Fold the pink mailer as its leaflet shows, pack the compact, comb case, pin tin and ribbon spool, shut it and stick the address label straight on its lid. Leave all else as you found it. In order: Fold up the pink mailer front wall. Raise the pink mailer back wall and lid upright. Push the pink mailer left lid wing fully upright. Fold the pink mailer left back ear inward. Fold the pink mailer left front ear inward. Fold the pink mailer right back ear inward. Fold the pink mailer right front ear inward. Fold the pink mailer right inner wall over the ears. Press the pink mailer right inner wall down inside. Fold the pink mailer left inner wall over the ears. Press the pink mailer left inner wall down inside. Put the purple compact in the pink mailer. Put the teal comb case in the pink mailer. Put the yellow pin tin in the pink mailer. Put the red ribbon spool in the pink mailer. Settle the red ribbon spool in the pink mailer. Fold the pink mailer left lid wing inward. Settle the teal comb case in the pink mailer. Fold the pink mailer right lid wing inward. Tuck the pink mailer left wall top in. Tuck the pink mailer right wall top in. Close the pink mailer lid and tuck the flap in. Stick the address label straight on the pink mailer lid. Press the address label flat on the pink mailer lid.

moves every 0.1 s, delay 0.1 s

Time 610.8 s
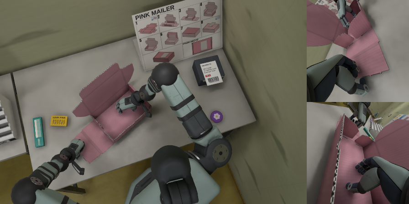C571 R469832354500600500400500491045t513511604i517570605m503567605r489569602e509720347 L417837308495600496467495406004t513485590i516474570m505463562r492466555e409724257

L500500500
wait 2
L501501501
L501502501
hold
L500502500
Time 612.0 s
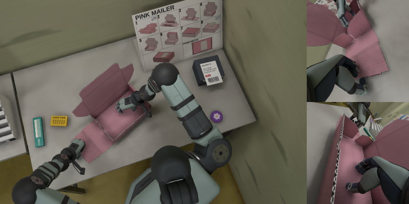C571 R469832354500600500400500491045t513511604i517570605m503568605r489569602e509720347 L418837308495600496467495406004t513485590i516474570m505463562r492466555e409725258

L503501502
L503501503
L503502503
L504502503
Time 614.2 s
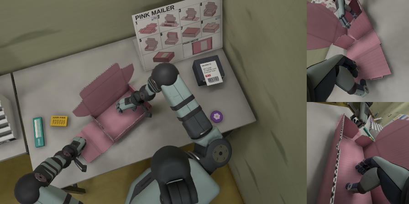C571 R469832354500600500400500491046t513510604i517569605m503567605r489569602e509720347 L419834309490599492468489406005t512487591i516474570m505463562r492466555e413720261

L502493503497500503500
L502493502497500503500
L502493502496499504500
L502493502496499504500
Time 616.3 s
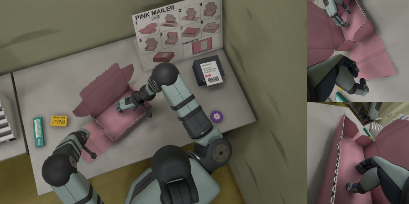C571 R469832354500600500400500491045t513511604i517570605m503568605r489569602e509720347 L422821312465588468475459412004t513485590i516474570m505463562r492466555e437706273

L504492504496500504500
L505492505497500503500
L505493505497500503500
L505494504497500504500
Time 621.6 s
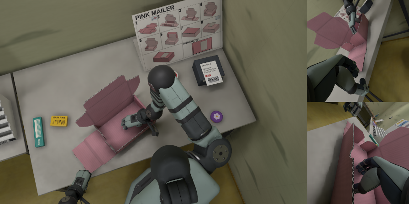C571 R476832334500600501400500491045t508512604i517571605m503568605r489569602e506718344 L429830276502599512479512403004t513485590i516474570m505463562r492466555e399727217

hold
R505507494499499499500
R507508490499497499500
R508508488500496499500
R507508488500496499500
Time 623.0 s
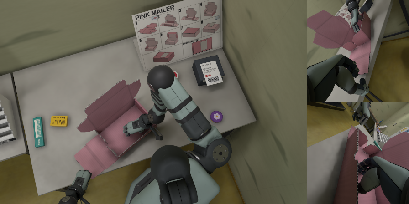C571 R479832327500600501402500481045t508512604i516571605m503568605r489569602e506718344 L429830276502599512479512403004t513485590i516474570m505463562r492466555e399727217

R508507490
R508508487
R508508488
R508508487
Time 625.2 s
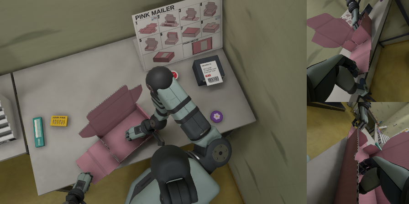C571 R481832321500600501402500481045t507512604i516570605m503567605r489569602e505719343 L430836276505597522477522405004t513485590i516474570m505463562r492466555e397738213

L504504502
L503504502502500500500
L503502502
L505500502
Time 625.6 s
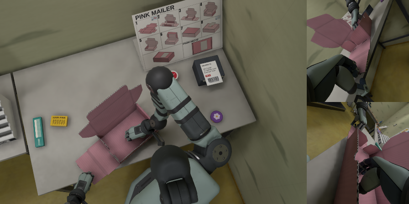C571 R481832321500600501402500481045t507512604i516570605m503567605r489569602e505719343 L431838276506597525477526406004t513485590i516474570m505463562r492466555e396742213

L506499503
L506499504
L505498504
L505498503499500500500
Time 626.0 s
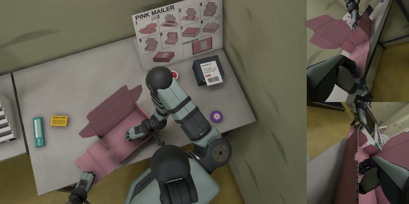C571 R481832321500600501402500481045t507512604i516570605m503567605r489569602e505719343 L433838278506597525477526406004t513485590i516474570m505463562r492466555e396742214

L505497503
L505496504499500500500
L504495504498500501500
L503494503498500501500
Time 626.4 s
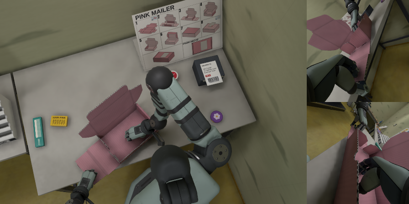C571 R481832321500600501402500481045t507512604i516570605m503567605r489569602e505719343 L435837279506597523477524406004t513485590i516474570m505463562r492466555e396741217

L502494503498500501500
L502494503498500500500
L502494503497500500500
L502494502497500501500
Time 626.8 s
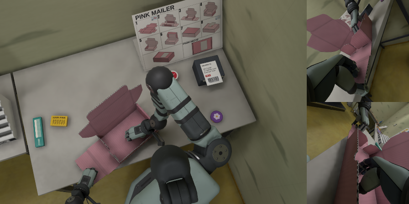C571 R481832321500600501402500481045t507512604i516570605m503567605r489569602e505719343 L435834281506598520477521405004t513485590i516474570m505463562r492466555e396737219

L502494502498500501500
L502494501
L501494501498500500500e502493500
L501494501
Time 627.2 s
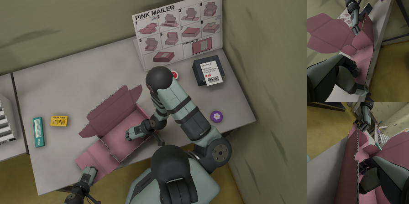C571 R481832321500600501402500481045t507512604i516570605m503567605r489569602e505719343 L435832281505598518476518405004t513485590i516474570m505463562r492466555e397734220

L501494502498500501500
L501494502
L500494502498500501500
L500494501
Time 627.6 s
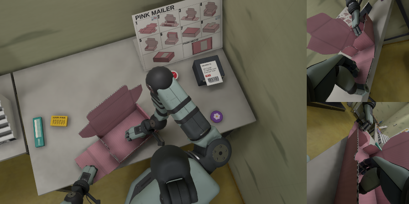C571 R481832321500600501402500481045t507512604i516570605m503567605r489569602e505719343 L435830282504599515476515404004t513485590i516474570m505463562r492466555e398730221

L501494502
L502495502499500500500
L502494502
L502494502499500501500
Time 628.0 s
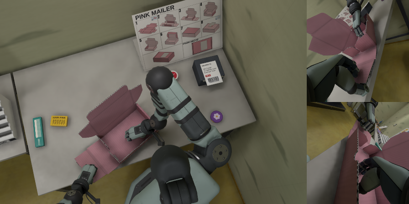C571 R481832321500600501402500481045t507512604i516570605m503567605r489569602e505719343 L435828282504599513476514404004t513485591i516474570m505463562r492466555e399727222

L502495502
L503495503499500500500
L502496502
hold
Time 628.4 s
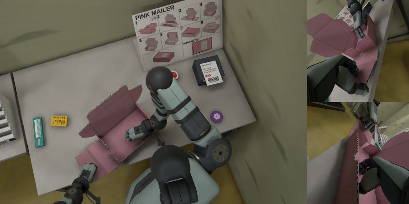C571 R481832321500600501402500481045t507512604i516570605m503567605r489569602e505719343 L436826283503599512476512404004t513486591i516474570m505463562r492466555e400725224

L501499500
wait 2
R502507500 L499498503
R499507503 L497497507500501500500
R496507507 L495496510
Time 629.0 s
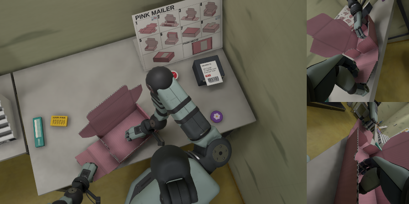C571 R480832321500600500402500481045t508511604i517570605m503567605r489569602e505719343 L436825284503599512476513404004t513486591i516474570m505463562r492466555e400724225

R494507509 L493496511
R493507511 L492495511499501500500
R494507511 L493496510
R494507512t499505500 L494496510
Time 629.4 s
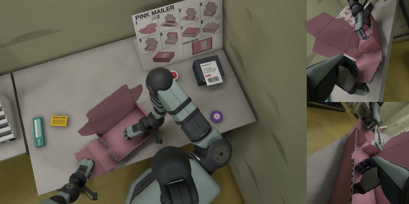C571 R478832323500600499402500480047t514507604i518567605m503567605r489569602e504718342 L432823288504599512475512404004t513486591i516474570m505463562r492466555e401721228

R494506512t498506500 L495496511
R494506512 L495495511
R493506511 L496493511
R493506511 L497493511
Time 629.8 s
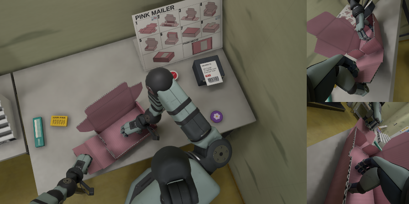C571 R475832327500600499402500481046t516508604i518567605m503567605r489569602e504718342 L430822293504599511475512404004t513485591i516474570m505463562r492466555e403718230

R493506511t497504500 L496494511
R493507511t497503500m500501501 L496495512
R493507511 L497494512
R494508511 L498493511
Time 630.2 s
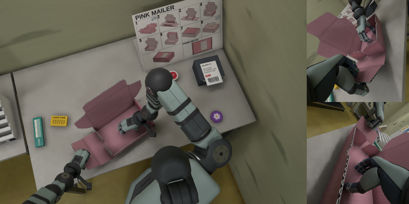C571 R472832330500600499402500481046t516508604i518566605m503567605r489569602e504718342 L428819297504599511475512404004t513485591i516474570m505463562r492466555e404717232

R495508512 L497493511
R495508512t497503500 L496494511
R494508512 L496494512
R493508512 L497494512
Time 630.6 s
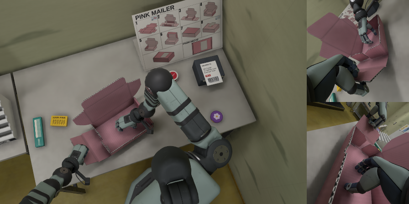C571 R469832334500600499402500481046t516508604i518567605m503566605r489569602e504718342 L427816302504599511475512404004t513485591i516474570m505463562r492466555e406714236

R494509512 L497494512
R496509509 L498496509
Ri500503500
hold
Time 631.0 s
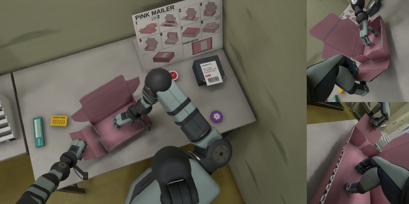C571 R466832337500600500402500481047t516507604i518567605m503566605r489569602e504719342 L425814306503599511475512404004t513485591i516474570m505463562r492466555e407713237

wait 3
Rt497504500
hold
hold
L505495503
L510491506501500501500
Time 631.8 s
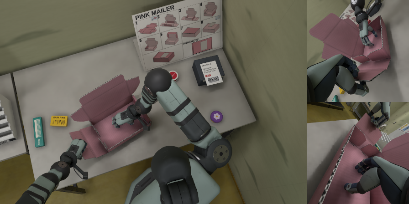C571 R466832337500600500402500481047t516507604i518567605m503566605r489569602e503719342 L425814306504599511475512404004t513485591i516474570m505463562r492466555e407713237

L513489507
L513490508
L513491508
L512493507
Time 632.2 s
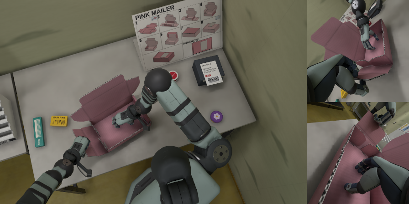C571 R466832337500600500402500481047t516507604i518567605m503566605r489569602e503719342 L431810309503599512474513404004t513485591i516474570m505463562r492466555e410709240

L512493507
L513493508
L514494509
L514496509
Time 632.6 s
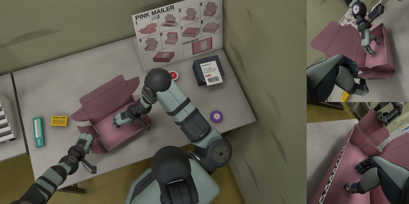C571 R466832337500600500402500481047t516507604i518567605m503566605r489569602e503719342 L436807311503599512474513404004t513485590i516474570m505463562r492466555e413707243

L514497509
L514499510
L515501510
L515503510i501500500
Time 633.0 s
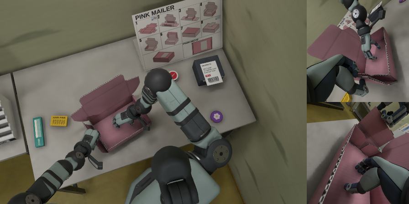C571 R466832337500600500402500481047t516507604i518567605m503566605r489569602e503719342 L441806315503599512474513404005t511486591i516473570m505463562r492466555e416705248

R502510503 L515505509
L515507509
L516509508i499503501
L515511507
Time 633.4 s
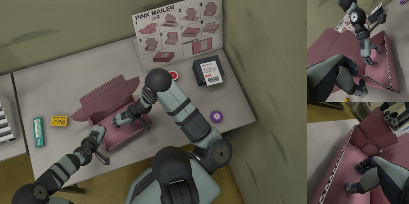C571 R466832337500600500402500481047t516507604i518567605m503566605r489569602e503719342 L448806319502599512474512404006t509487590i517472570m505463562r492466555e420705255

L514513507i499502500
L513514506i499503498
L511515504i498504496
L509516503i498504495
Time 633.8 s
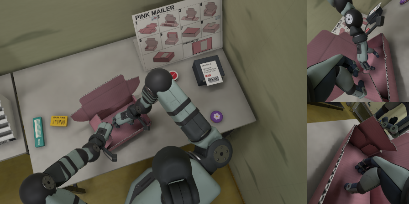C571 R466832337500600500402500481047t516507604i518567605m504566605r489569602e503719342 L454810322502599512474512404004t510485590i516474570m505463562r492466555e422708261

R502509502 L507516502i500500499
L505515501i501498501
Rm500502501 L502510500i501497502
Li501498502
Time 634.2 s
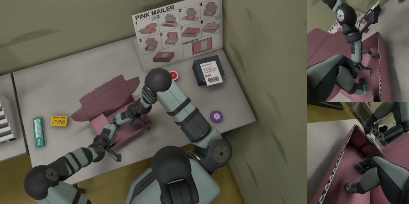C571 R466832337500600500402500481047t516507604i518567605m504566605r489569602e503719341 L456816322503599512474512404002t512484590i516475568m505463562r492466555e422712265

hold
hold
L495491498501503500500
L490481495501506499500
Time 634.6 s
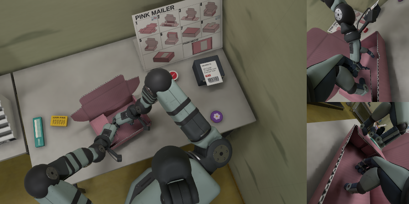C571 R466832337500600500402500481047t516507604i518567605m504566605r489569602e503719341 L456816322503599512474512404003t513484590i516474570m505463562r492466555e421711264

L486479493502507499500
L485482492503508499500
L482485491503510499500
L480488490503511498500
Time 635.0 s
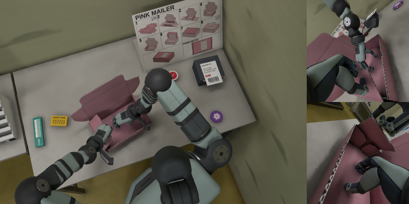C571 R466832337500600500402500481047t516507604i518568605m504567605r489569602e503719342 L450807319506599515463516408004t513485590i516474570m505463562r492466555e416708252

L478492489504512498500
L476494488505513497500
L475495489505514497500
L476497489505514497500
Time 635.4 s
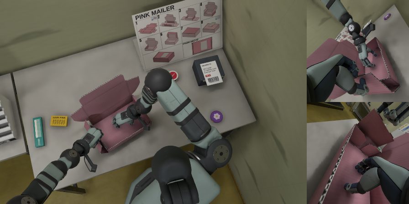C571 R466832337500600500402500481047t516507604i518567605m504566605r489569602e503719342 L441804314512597520448523418004t513485590i516474570m505463562r492466555e409711241

L477500489504514497500
L477503489503513496500
L476505490503513496500
L476506491504513496500
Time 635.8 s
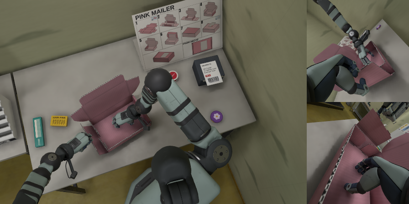C571 R466832337500600500402500481047t516507604i518567605m504566605r489569602e503719342 L431804309521595522434531432004t513485590i516474570m505463562r492466555e404717236

L477508491503512497500
L478511490502510497500
L479513491502509497500
L480513492502508498500
